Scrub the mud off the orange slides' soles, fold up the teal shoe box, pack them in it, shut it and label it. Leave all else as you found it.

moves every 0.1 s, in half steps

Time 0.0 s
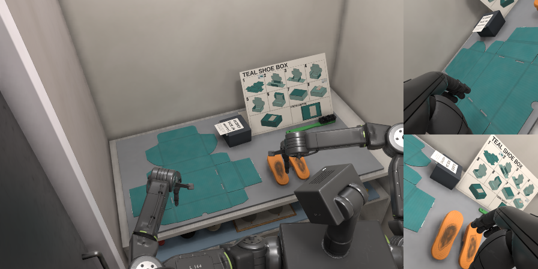C541 R555744488500600499503501600081t513490603i518589604m503589605r489590602l476588586e630693450 L458746461500600500497500400081t513510603i518411604m503410605r489410602l476412586e447710364

R502498497 L502498497
E490499
E466498
E433496
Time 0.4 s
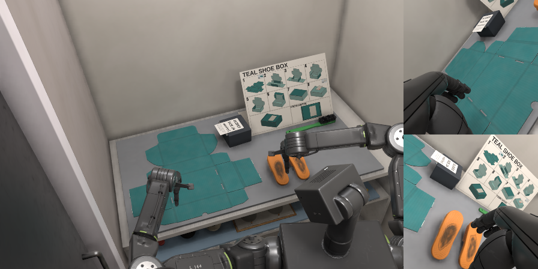C541 R555744487500600499503501600081t513490603i518589604m503589605r489590602l476588586e630693450 L458746461500600500497500400081t513510603i518411604m503410605r489410602l476412586e447710364

E401495
E379493
E372493
E381493
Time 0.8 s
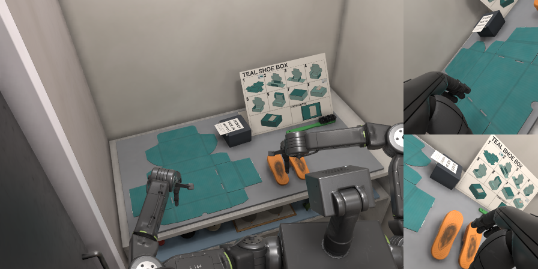C541 R555744487500600499503501600081t513490603i518589604m503589605r489590602l476588586e630693450 L458746461500600500497500400081t513510603i518411604m503410605r489410602l476412586e447710364

E405495
E440497
hold
hold
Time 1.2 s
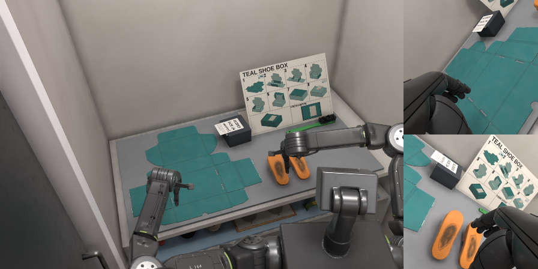C541 R555744487500600499503501600081t513490603i518589604m503589605r489590602l476588586e630693450 L458746461500600500497500400081t513510603i518411604m503410605r489410602l476412586e447710364

hold
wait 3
E501501
E515517
E540545
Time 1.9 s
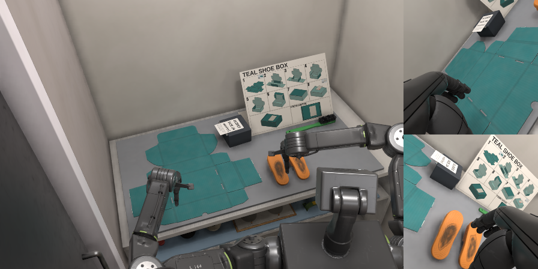C541 R555744487500600499503501600081t513490603i518589604m503589605r489590602l476588586e630693450 L458746461500600500497500400081t513510603i518411604m503410605r489410602l476412586e447710364

E567576
E583595
E581592
E560568
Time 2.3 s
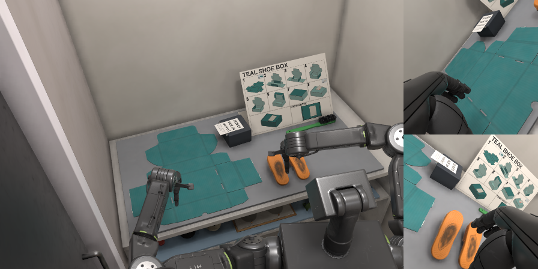C541 R555744487500600499503501600081t513490603i518589604m503589605r489590602l476588586e630693450 L458746461500600500497500400081t513510603i518411604m503410605r489410602l476412586e447710364

L502498498
hold
hold
hold
hold
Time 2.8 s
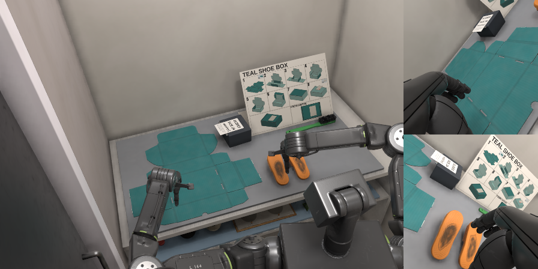C541 R555744487500600499503501600081t513490603i518589604m503589605r489590602l476588586e630693450 L458746461500600500497500400081t513510603i518411604m503410605r489410602l476412586e447710364

hold
hold
B504498505
B513495519
B525490537
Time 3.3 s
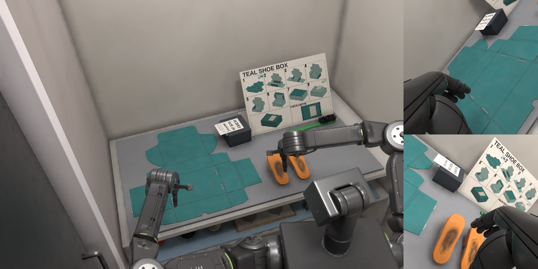C541 R552744490500600499499501600081t513490603i518589604m503589605r489590602l476588586e629693454 L456745459500600500501500400081t513510603i518411604m503410605r489410602l476412586e448710364

B535487552
R504504508 B541485560
B542485561
B538486556
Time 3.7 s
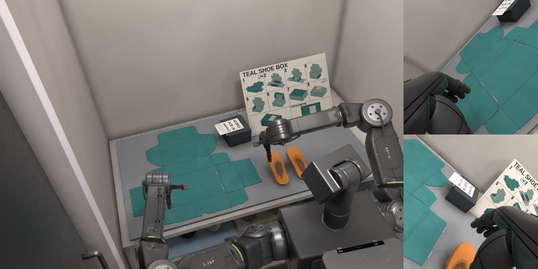C541 R538745504500600499482501598081t513490603i518589604m503589605r489590602l476588586e620693480 L449746457500600499519499402081t513510603i518411604m503410605r489410602l476412586e457710360

B530488545
B519492528
hold
hold
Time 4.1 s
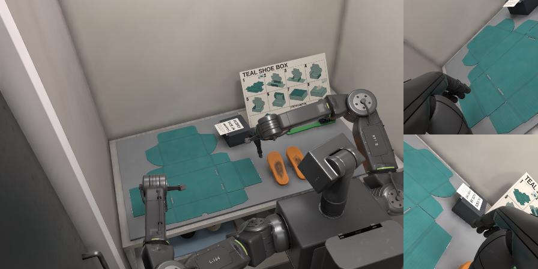C541 R531745508500600499475501597081t513490603i518589604m503589605r489590602l476588586e613693493 L446746455500600500526500403081t513510603i518411604m503410605r489410602l476412586e462710358

hold
hold
hold
hold
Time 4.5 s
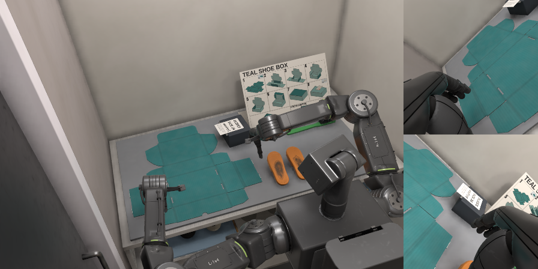C541 R531745508500600499475501597081t513490603i518589604m503589605r489590602l476588586e613693493 L446746455500600500525500403081t513510603i518411604m503410605r489410602l476412586e462710359

hold
hold
R502496497 L502496497
R503488499e497490501 L503488499e499490502
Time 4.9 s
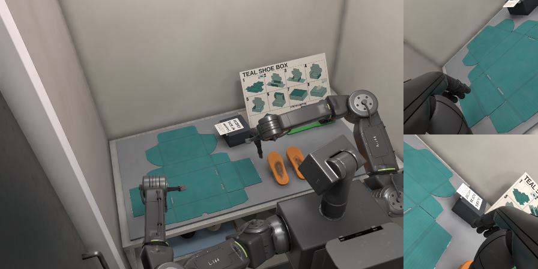C541 R531744508500600499475501597081t513490603i518589604m503589605r489590602l476588586e613693493 L446745455500600500525500403081t513510603i518411604m503410605r489410602l476412586e462710359

R503474499e497474501 L503472499e499474502
R503454499e498458499 L503454499e499458502
R504438498e499448497 L504438498e498450503
R504434498e499446497 L504434498e498448503
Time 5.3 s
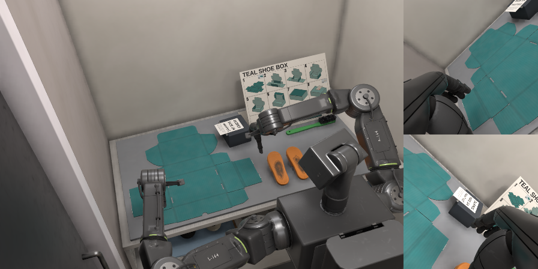C541 R531737508500600499475501597081t513490603i518589604m503589605r489590602l476588586e613687492 L446738455500600500525500403081t513510603i518411604m503410605r489410602l476412586e462704359

R503440499e498446499 L503438499e498448503
R503446499e497448501 L503446499e499448502
R503448499e497448501 L503448499e499448502
R501448498e497448501 L503448499e499448502
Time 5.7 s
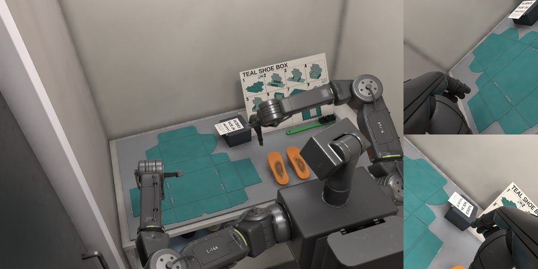C541 R531727508500600499475501597081t513490603i518589604m503589605r489590602l476588586e613678492 L446729455500600500525500403081t513510603i518411604m503410605r489410602l476412586e462696359

R504448498e497448501 L501446498e499448502
R504450498e497450501 L502450497e499448502
R503462499e498454503 L504460498e500450500
R503478499
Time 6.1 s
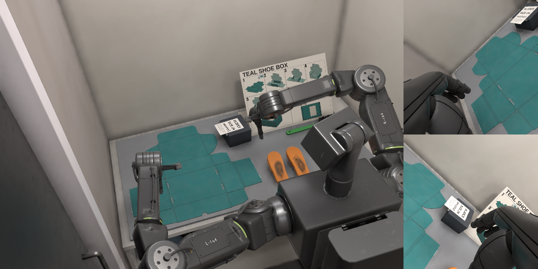C541 R531720508500600499475501597081t513490603i518589604m503589605r489590602l476588586e614670492 L446721455500600500525500403081t513510603i518411604m503410605r489410602l476412586e462687359

hold
hold
hold
E497498
E479482
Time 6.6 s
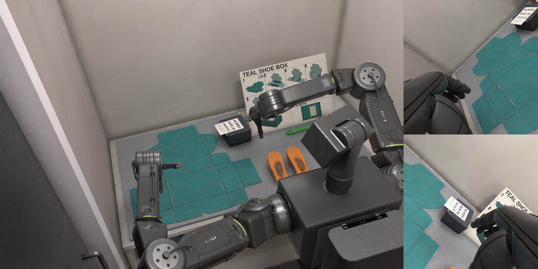C541 R531720508500600499475501597081t513490603i518589604m503589605r489590602l476588586e613668493 L446721455500600500525500403081t513510603i518411604m503410605r489410602l476412586e462685359

E449457
E418432
E400417
E404420
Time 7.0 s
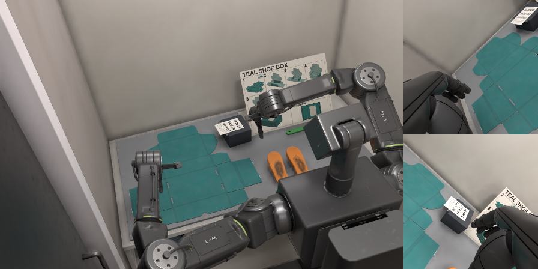C541 R531720508500600499475501597081t513490603i518589604m503589605r489590602l476588586e613668493 L446721455500600500525500403081t513510603i518411604m503410605r489410602l476412586e462685359

L502498499 E428440
hold
hold
R502498498
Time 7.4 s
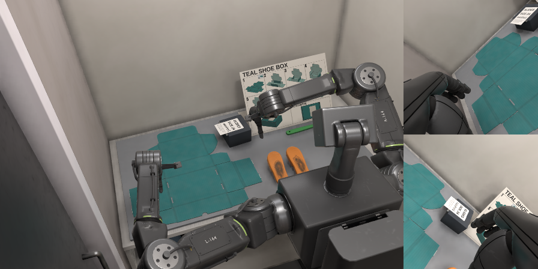C541 R531720508500600499475501597081t513490603i518589604m503589605r489590602l476588586e613668493 L446721455500600500525500403081t513510603i518411604m503410605r489410602l476412586e462685359

hold
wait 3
R502500496498500502500
R498504492492502508500
R488510484480508518500e504510508
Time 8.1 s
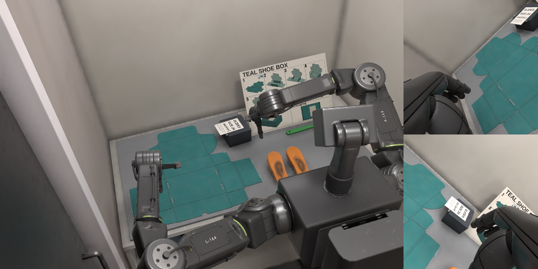C541 R531720507499600498475502597081t513490603i518589604m503589605r489590602l476588586e614668493 L446721455500600500525500403081t513510603i518411604m503410605r489410602l476412586e462685359

R474516474464516532500e508516512
R460520464446524548500e514526516
R448514454426536564500e522536522
R436500448404550576500e528546526
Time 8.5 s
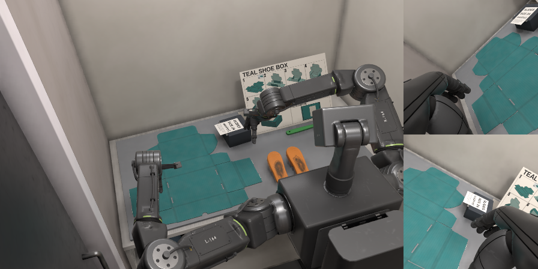C541 R524723501474593473484524596081t513490603i518589604m503590605r489590602l476588586e615672495 L446721455500600500525500403081t513510603i518411604m503410605r489410602l476412586e462685359

R428478450382564585500e534556530
R426450468360580589500e540564532
R432422500338594593500e546574532
R448398548316606593500e550580528
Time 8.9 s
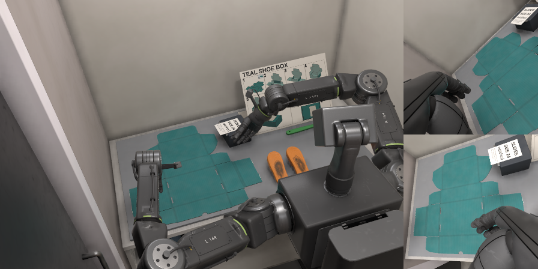C541 R510715494422533446493580560081t513490603i518589604m503590605r489590602l476588586e621681500 L446721455500600500525500403081t513510603i518411604m503410605r489410602l476412586e462685359

R475390606298612593500
R513400668282616595500
R559432724270616599500
R613478767265618607500
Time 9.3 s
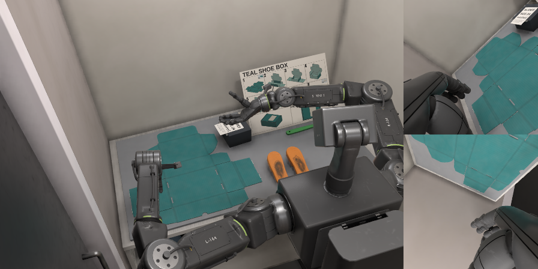C541 R507696519412457521452580465081t513490603i518589604m503590605r489590602l476588586e630695504 L446721455500600500525500403081t513510603i518411604m503410605r489410602l476412586e462685359

R669534787267620617500
R719592777279626623500
R753640737299628619500
R761670677323626605500
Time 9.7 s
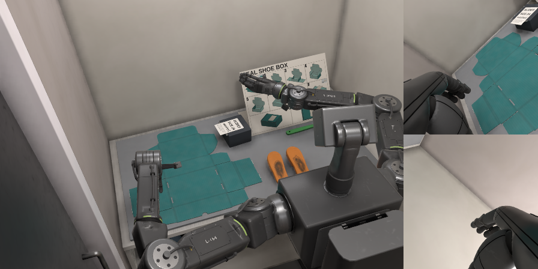C541 R540707567479507597405475481081t513490603i518589604m503590605r489590602l476588586e642710503 L446721455500600500525500403081t513510603i518411604m503410605r489410602l476412586e462685358

R749680613346616587500e562572474
R722672553364602571500e556564472
R690658507378588557500
R658636475392572545500e544544472
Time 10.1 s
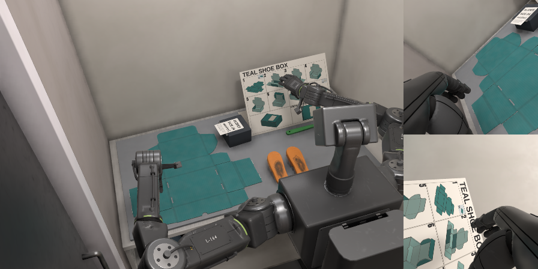C541 R579738581511578561438457566081t513490603i518589604m503590605r489590602l476588586e652721498 L446721455500600500525500403081t513510603i518411604m503410605r489410602l476412586e462685358

R626612457406558538500
R598588448420546530500e532530478
R574566448434536524500
R552544456450526518500
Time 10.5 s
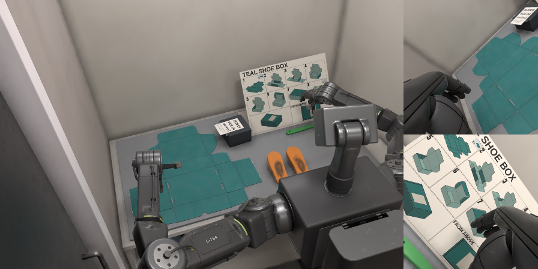C541 R597755572505599514468488594081t513490603i518589604m503590605r489590602l476588586e659726494 L446721455500600500525500403081t513510603i518411604m503410605r489410602l476412586e462685359

R534524468466516512500
R520512482
hold
hold
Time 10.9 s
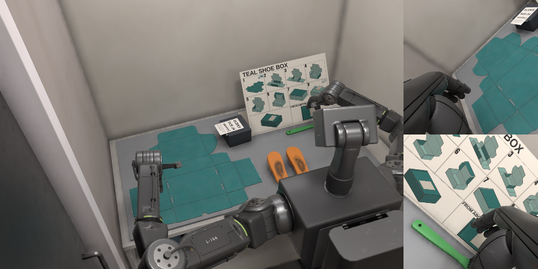C541 R601759568500600500475500597081t513490603i518589604m503590605r489590602l476588586e661727493 L446720455500600500525500403081t513510603i518411604m503410605r489410602l476412586e462686359

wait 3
R500498496
R502498496
R502498496
hold
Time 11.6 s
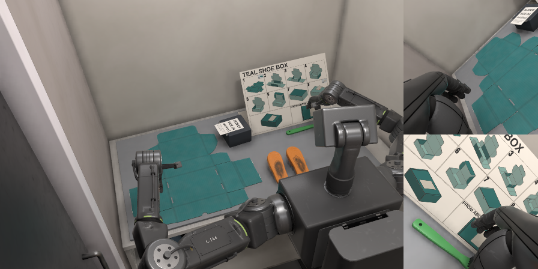C541 R601758567500600499475501597081t513490603i518589604m503590605r489590602l476588586e661727493 L446721455500600500525500403081t513510603i518411604m503410605r489410602l476412586e462686359

hold
R500508502t500504501i500496501m500495500r500496500l500497502
R496518508502500502500t500510501i500490501m500490500r500490500l500493504
R492530514504500502500t500511501i500487501m500488500r500488500l500491504
R490538518506500502500t500512500i500488500m500488500r500488500l501490504
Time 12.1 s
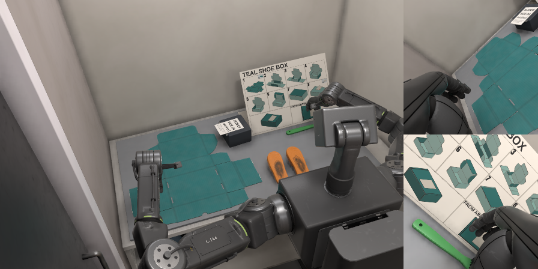C541 R600761569499600500475500597068t513499605i518579606m503580605r490581602l476581589e660728493 L446721455500600500525500403081t513510603i518411604m503410605r489410602l476412586e462686359

R488546522506500502500t500511500i500489500m500488500r500488500l501491502
R486552522506500502500t500512500i500489500m500488500r500488500l500491501
R486554524506500502500t500504500i500499500m500499500r500494500
R488552524506500502500t501516498i500493499m500497499r500495500l500494500
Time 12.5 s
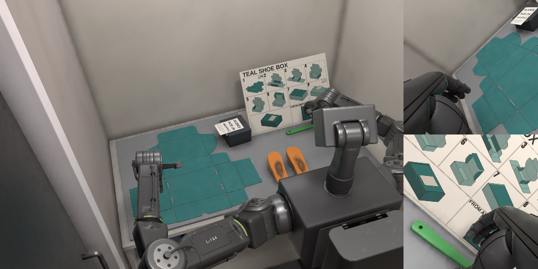C541 R598769573499600503475497597044t513511605i518567606m503568605r490567602l477570591e656732494 L446721455500600500525500403081t513510603i518411604m503410605r489410602l476412586e462685359

R488548522506500500500t500503500i500496500m500496500r500497500
R492544520t500502500m500495500
R492540518504500500500t500502500i500498500m500499500
R496536514t500499500i500500499m500499500
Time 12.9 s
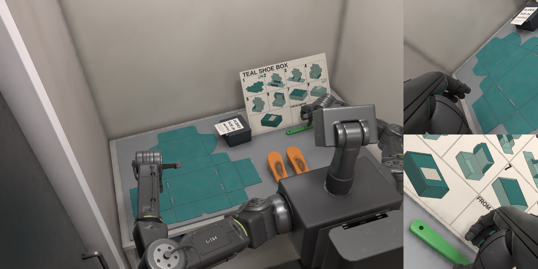C541 R596777577498600505475495597034t513517604i518563605m503564605r490564602l477566591e652735495 L446721455500600500525500403081t513510603i518411604m503410605r489410602l476412586e462685359

R496530512i500501500m500499500
R498526512i500501500
R498524512
R498522510
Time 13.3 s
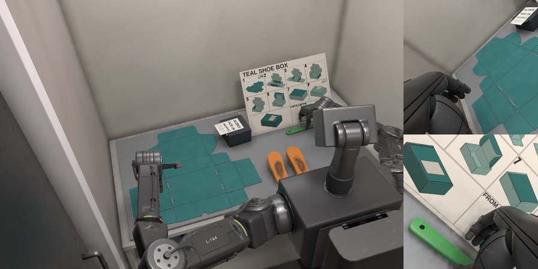C541 R595782579498600506475494597035t513516604i518563605m503564605r490564602l477566591e649737495 L446721455500600500525500403081t513510603i518411604m503410605r489410602l476412586e462685359

R498520510
R500516508
R500510504
hold
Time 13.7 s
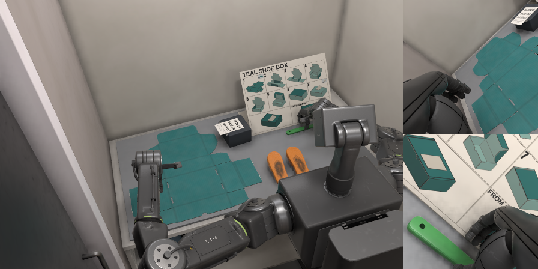C541 R594785581498600506475494597035t513516604i518563605m503564605r490564602l477566591e647738495 L446721455500600500525500403081t513510603i518411604m503410605r489410602l476412586e462685359

hold
hold
R502506500
R502512502498500500500
